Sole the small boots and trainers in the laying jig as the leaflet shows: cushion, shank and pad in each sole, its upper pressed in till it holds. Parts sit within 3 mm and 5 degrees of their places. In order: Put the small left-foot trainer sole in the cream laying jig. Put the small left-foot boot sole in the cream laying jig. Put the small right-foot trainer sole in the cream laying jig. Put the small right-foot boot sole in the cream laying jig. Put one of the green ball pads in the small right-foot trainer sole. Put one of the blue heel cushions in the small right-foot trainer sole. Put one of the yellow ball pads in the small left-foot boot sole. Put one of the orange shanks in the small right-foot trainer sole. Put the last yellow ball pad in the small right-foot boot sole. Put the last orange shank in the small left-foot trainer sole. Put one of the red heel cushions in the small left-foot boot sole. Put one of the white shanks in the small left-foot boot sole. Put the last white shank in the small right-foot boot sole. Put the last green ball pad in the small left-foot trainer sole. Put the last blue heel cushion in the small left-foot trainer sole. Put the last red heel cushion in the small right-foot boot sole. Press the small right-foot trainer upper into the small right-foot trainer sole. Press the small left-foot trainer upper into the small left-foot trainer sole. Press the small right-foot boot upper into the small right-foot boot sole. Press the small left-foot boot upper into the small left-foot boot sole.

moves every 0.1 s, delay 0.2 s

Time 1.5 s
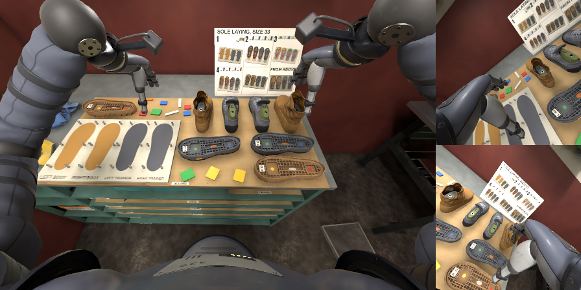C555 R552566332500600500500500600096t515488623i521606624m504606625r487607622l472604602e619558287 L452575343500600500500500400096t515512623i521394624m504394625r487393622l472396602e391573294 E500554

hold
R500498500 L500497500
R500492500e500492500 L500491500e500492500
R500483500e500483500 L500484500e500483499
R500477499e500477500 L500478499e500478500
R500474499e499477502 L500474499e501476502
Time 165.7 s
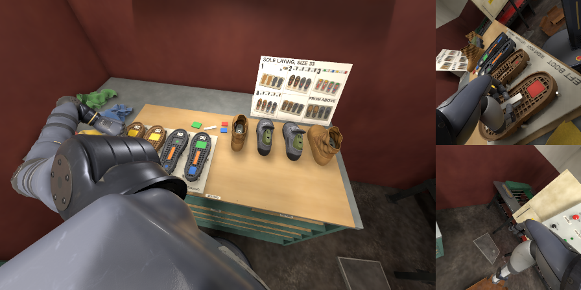C554 R641572220500600500594500534096t515488623i521606624m504606625r487607622l472604602e604551136 L394648359505599512403502524003t518467607i518443608m506456563r490457556l478458551e394593290 E545553

hold
hold
hold
L500503501499501499500
L499505502499501498500
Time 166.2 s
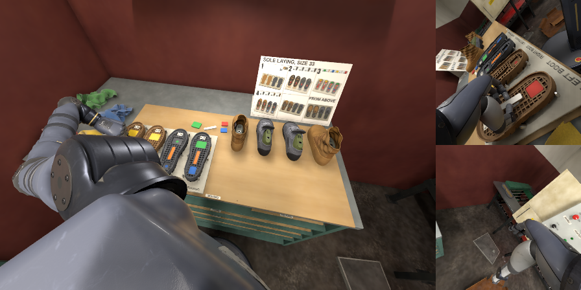C554 R641572221500600500594500534096t515488623i521606624m504606625r487607622l472604602e604551136 L394649359505599511403502524003t518467607i518443608m506456563r490457556l478458551e394593291 E545553

L499504501
L500502499
L500501498
L500500498
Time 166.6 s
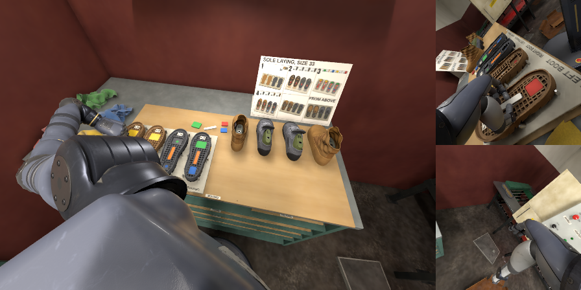C554 R641572220500600500594500534096t515488623i521606624m504606625r487607622l472604602e604551136 L394650359507599510403504525003t518467607i518443608m506456563r490457556l478458551e395593293 E545553

hold
L499500499t500493497i502507497
Lt500498499i501502499
Lt500501500i500499500
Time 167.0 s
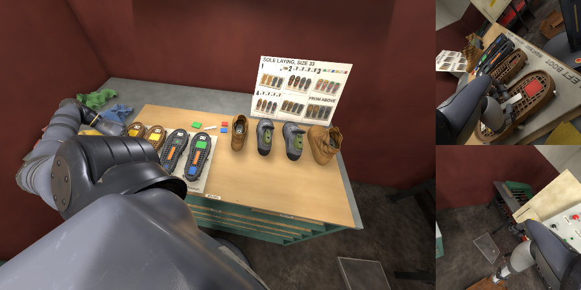C554 R641572221500600500594500534096t515488623i521606624m504606625r487607622l472604602e604551136 L394651359507599510403504525003t518467607i518443608m506456563r490457556l478458551e395594292 E545553

Lt500503500i499497500
Lt500504501i499496500
Lt500501500i499496500m500501504r500501502l500501501
Lm500501507r500502506l501502505
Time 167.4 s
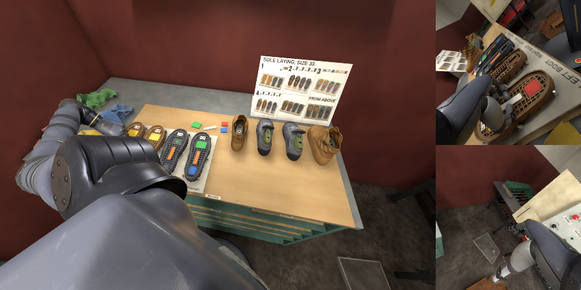C554 R641572220500600500594500534096t515488623i521606624m504606625r487607622l472604602e604551136 L393651359507599510403504525005t518469607i518441608m506456563r490457556l478458551e395594292 E545553

L501497500m500501507r500501504l501501503
L500494500m500500506r500503504l501501505
L500493500m500500502r500502504l501501504
L501492500500501500500m500500502
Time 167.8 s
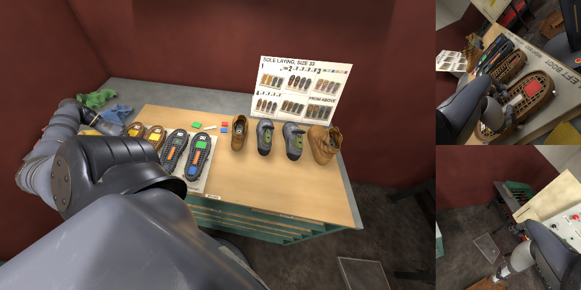C554 R641572220500600500594500534096t515488623i521606624m504606625r487607622l472604602e604551136 L394650359507599510403504524007t517469607i518438608m506457570r490459560l478460555e394593292 E545553

Lm500500502l500500502
L500498500r500500502l500500501
Ll500500501
Lr500499501
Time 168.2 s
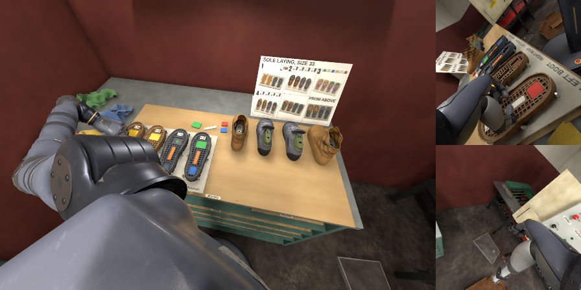C554 R641572221500600500594500534096t515488623i521606624m504606625r487607622l472604602e604551136 L394647359507599510403504525006t518469607i518438608m506457573r490461564l479461559e394593292 E545553

L500498500
L501490500
L506482501500501500500
L521483506501506500500
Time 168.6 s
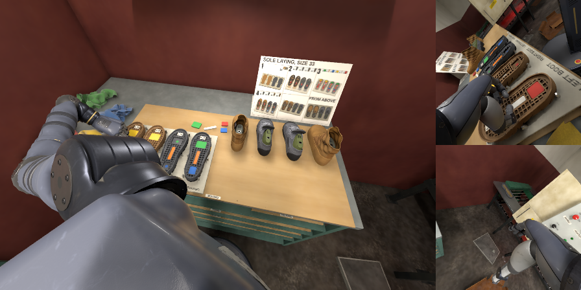C554 R641572220500600500594500534096t515488623i521606624m504606625r487607622l472604602e604551136 L394645359507599510403504525007t518469607i518438608m506457574r490460566l479461560e394592291 E545553

L536489511502511500500i500499499e501499509
L545496515502514499500e504500515
L549501517502516499500t500501500
L550503519502516499500e507496525
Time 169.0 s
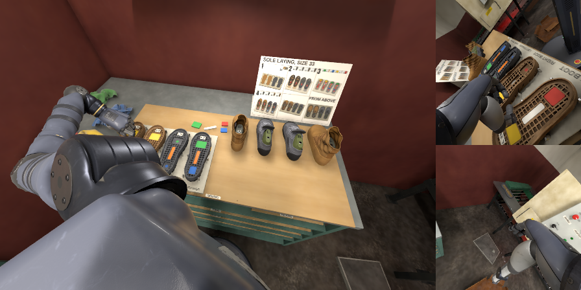C554 R641572221500600500594500534096t515488623i521606624m504606625r487607622l472604602e604551137 L405640362508599511407503536007t518469607i518437608m506457574r490460566l479461560e394592293 E545553

L550504518502516499500i500499500e506489527
L549505516503516499500e509491529
L548504516503516498500t500501499e513494530
L549504517502516498500i500499500
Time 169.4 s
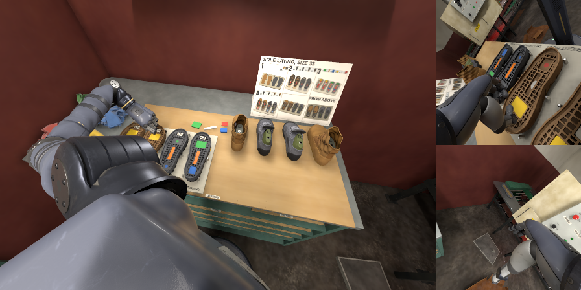C554 R641572221500600500594500534096t515488623i521606624m504606625r487607622l472604602e604551136 L427642370511599512419502558008t517470607i518436607m506457574r490460566l479461560e397590303 E545553

L550504518502515498500t500502500
L548503518503514498500
L545502517503514497500i500499500
L544501517502514497500e531500531
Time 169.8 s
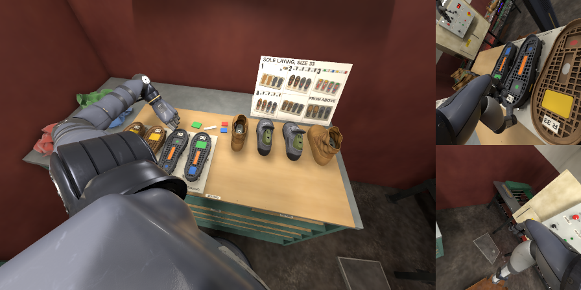C554 R641572220500600500594500534096t515488623i521606624m504606625r487607622l472604602e604551136 L450644377516598511435502576010t518471606i518435608m506457574r490460566l479461560e404587318 E545553

L545501516502514498500e535504529
L546502516502514498500t500501500e543512526
L548504517502515498500
L548507517502515498500i500499500
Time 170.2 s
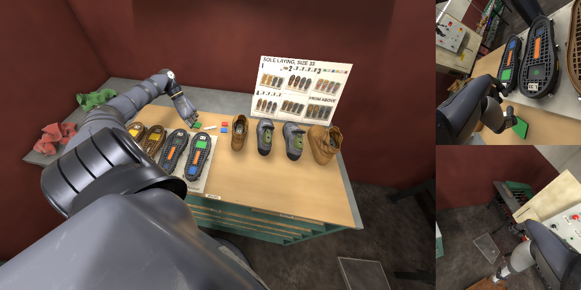C554 R641572221500600500594500534096t515488623i521606624m504606625r487607622l472604602e604551136 L472645385522597509456501590011t518472607i518434608m506457574r490460566l479461560e423590334 E545553

L545512515502513498500
L533516511502509498500
L515519505501505499500
L503515501
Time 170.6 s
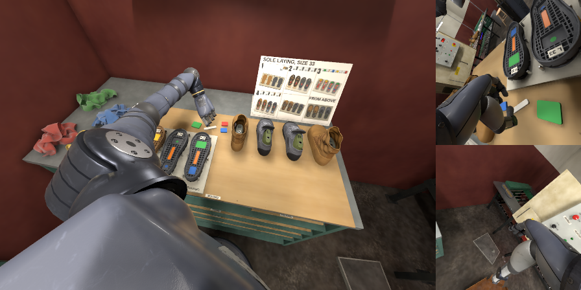C554 R641572220500600500594500534096t515488623i521606624m504606625r487607622l472604602e604551136 L491650391527596507474500597012t518473606i518433608m506457574r490460566l479461560e446593342 E545553

L499507500
hold
hold
hold
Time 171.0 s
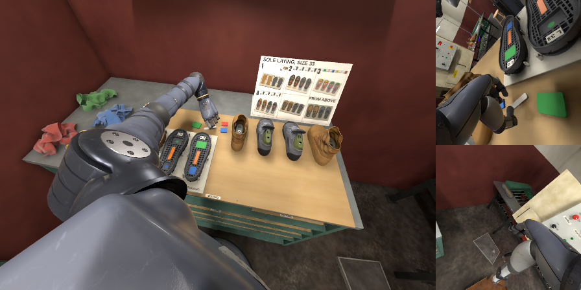C554 R641572220500600500594500534096t515488623i521606624m504606625r487607622l472604602e604551136 L492654392527596506476500597012t518473607i518433608m506457574r490460566l479461560e450594343 E545553

L501505500
L501510500500499500500
L501511500
L501511500
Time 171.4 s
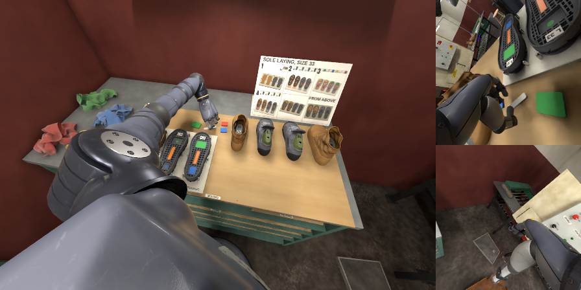C554 R641572220500600500594500534096t515488623i521606624m504606625r487607622l472604602e604551136 L492656392527596507475500597012t518473606i518433608m506457574r490460566l479461560e451594342 E545553

L501510500
L501508500
hold
hold
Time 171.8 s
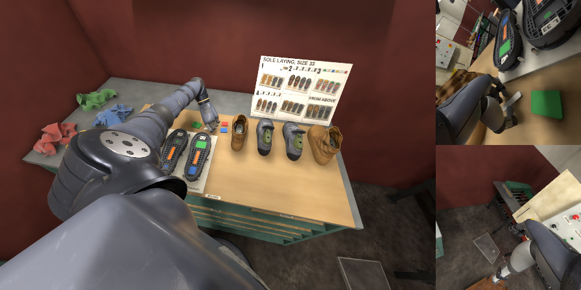C554 R641572220500600500594500534096t515488623i521606624m504606625r487607622l472604602e604551136 L493661392527596507475500597012t518473607i518433608m506457574r490460566l479461560e453595342 E545553

Lt500496500i500504500
L499500500t500495500i500505500
Li500505500
Li501505500
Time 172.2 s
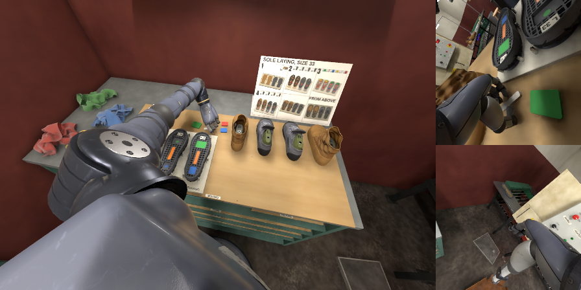C554 R641572220500600500594500534096t515488623i521606624m504606625r487607622l472604602e604551136 L493661392527596507475500597009t518471607i518435608m506457574r490460566l479461560e453595342 E545553

Lt500499500i501505500
Lt500498500i501505500
Lt500497500i500505500
Lt500501500i500501500
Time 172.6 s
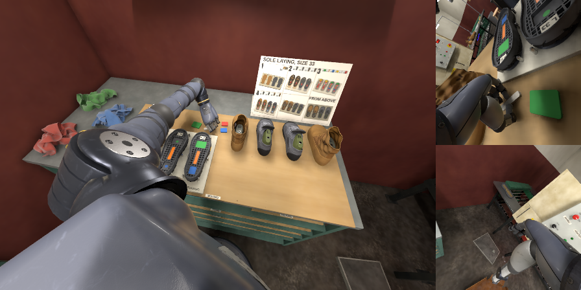C554 R641572220500600500594500534096t515488623i521606624m504606625r487607622l472604602e604551136 L492661392527596507475500597003t518467607i519442608m506457574r490460566l479461560e453595342 E545553

Lt500498498i500503498m500500499r500500499l500500499
Lt501497497i501503497m500500497r500500497l501500497
Lt501495498i501504498
Lm500500497r500500497l501500497
L500499500m500500497r500500497l500500498
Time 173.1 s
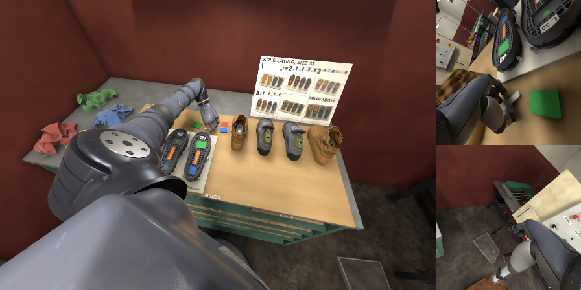C554 R641572221500600500594500534096t515488623i521606624m504606625r487607622l472604602e604551136 L492661392527596507475500597002t518467606i519442608m507457572r490460564l479461558e453595342 E545553

L500496501t500496498m500500497l500500498
L501492501m500500497r500500497l500500498
L500488500t500497498m500500497r500499498l500499498
L499485499t500498499i500503499m500499498
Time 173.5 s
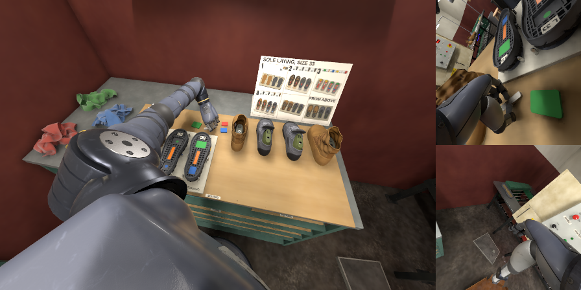C554 R641572220500600500594500534096t515488623i521606624m504606625r487607622l472604602e604551136 L493660392527596507475500597002t518467607i519443608m507457568r491460560l479461555e453595343 E545553

L499485500m500499500l500499500
L500487500i500503498r499499501
L500492500m500500502l500500501
hold
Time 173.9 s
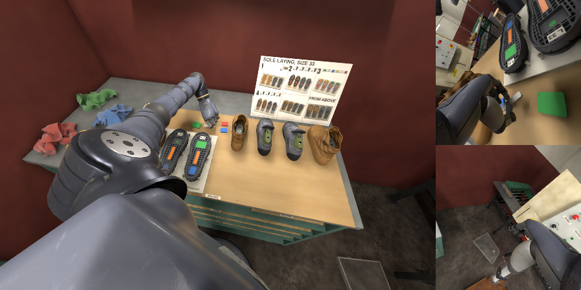C554 R641572221500600500594500534096t515488623i521606624m504606625r487607622l472604602e604551136 L493653392527596507475500597002t518467607i518443608m507456566r490459559l479459554e450594343 E545553

hold
L499491499
L496482498500498500500t500497498i501504498
L485479491500493500500m500500499r500500499l500500499
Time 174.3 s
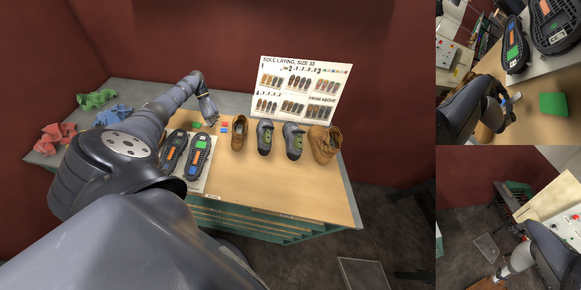C554 R641572220500600500594500534096t515488623i521606624m504606625r487607622l472604602e604551136 L492651392527596507475500597002t518467607i518443608m507456568r490459560l478460554e448593342 E545553

L473480484501488499500m500500498e445495483
L467487481501486499500t500496498i501505498r500499498e439488479
L466495480501486499500t500495497i501506497m500499498r500499498l501499498e443483477
L468499481500486499500t500494496i501507496m500499498r500499498
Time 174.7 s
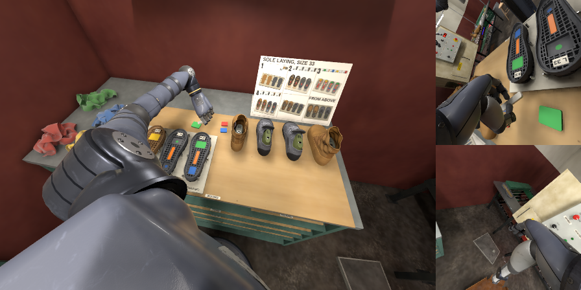C554 R641572221500600500594500534096t515488623i521606624m504606625r487607622l472604602e604551136 L482643386525596513460499592002t518467607i519443608m507456566r490458559l478460554e428591336 E545553

L471499483500486499500t500493496i501508496m500499498r500499498l500499498e459485475
L473500484501487499500t500492496i501508495m500500498e468498471
L471501483501487499500t501492496e474513464
L466501481501485500500e478522457
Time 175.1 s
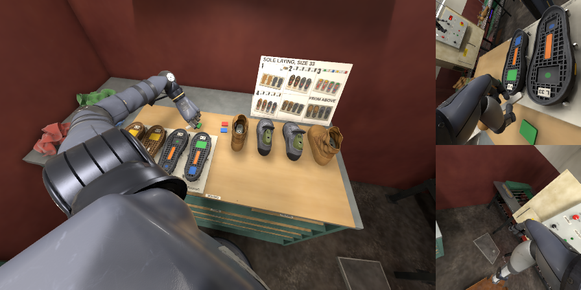C554 R641572221500600500594500534096t515488623i521606624m504606625r487607622l472604602e604551136 L471642379523595518444498583003t517467607i518443608m507455564r490457556l478458551e412585328 E545553

L461500479501483500500e479521452
L458500477501482500500
R500500500 L456501475501481500500
L456500476501481501500
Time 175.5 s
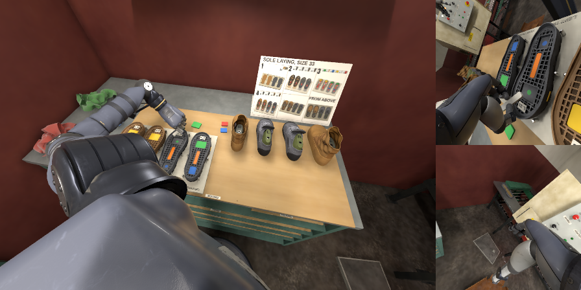C554 R641572220500600500594500534096t515488623i521606624m504606625r487607622l472604602e604551136 L455643371519595525425497567003t518467607i518443608m507455563r490457556l478458551e401592309 E545553

L456500477501481501500
L459501477501481501500
L463503478501483501500
L471504483501487501500e498500468
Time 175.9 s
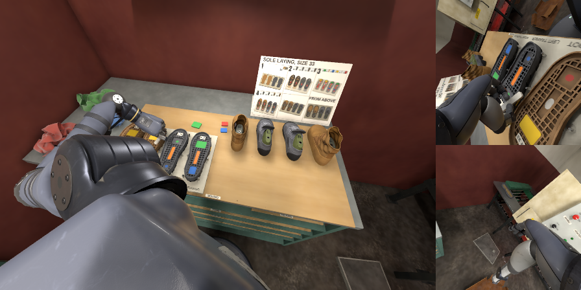C554 R641572221500600500594500534096t515488623i521606624m504606625r487607622l472604602e604551136 L435643360510594532409496542003t518467607i518443608m507455563r490457556l478458551e395597285 E545553

L480506490500491500500e499499479
L490509496500495500500
L497512499t500494496i501506497
R500500500 L500508500t500496497i501504498
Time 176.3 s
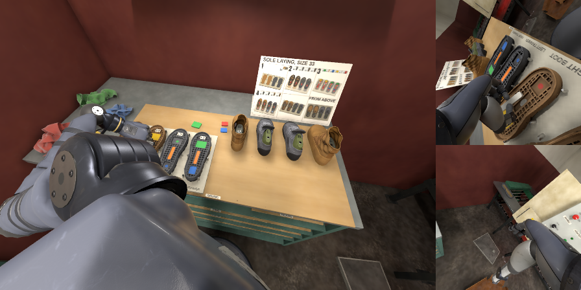C554 R641572221500600500594500534096t515488623i521606624m504606625r487607622l472604602e604551137 L423645354504594534403495524003t518467607i518443608m507455563r490457556l478458551e394598271 E545553

Lm500500501r500500501l501500501
hold
Lt499496498m500500502l501501501
hold
